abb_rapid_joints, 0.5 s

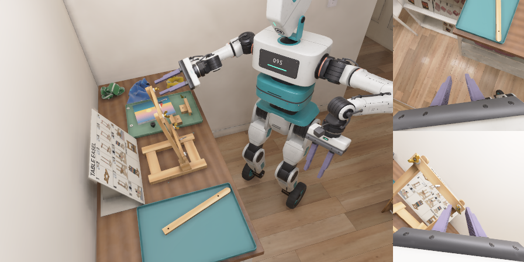R joints 69 36 -51 114 0 -105 20, 620 -291 368, 85 -47 -21, -24 -72 65, 43. L joints 117 70 -104 103 94 -86 30, 490 381 208, 26 -1 -97, -4 -100 0, 42. Torso joints 378. Base. Camera 1194 553 1042, -48 -54 -69, -69 72 -9
T_ROB_R: MoveAbsJ [69.5,35.5,-51.1,114.4,0.0,-105.4,19.7], vmax, fine, tool0;
T_ROB_R: g_MoveTo 42.6;
T_ROB_L: MoveAbsJ [117.2,69.8,-104.0,102.6,93.9,-86.3,29.8], vmax, fine, tool0;
T_ROB_L: g_MoveTo 41.8;
Set_torso [378.4];
Set_base [0.0,0.0,0.0];

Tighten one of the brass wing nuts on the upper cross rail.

T_ROB_R: MoveAbsJ [82.1,41.6,-66.9,114.5,11.1,-104.5,-27.3], vmax, fine, tool0;
T_ROB_L: MoveAbsJ [116.8,70.0,-104.2,102.8,93.6,-85.8,29.9], vmax, fine, tool0;
Set_torso [382.3];
Set_base [0.2,0.0,0.0];
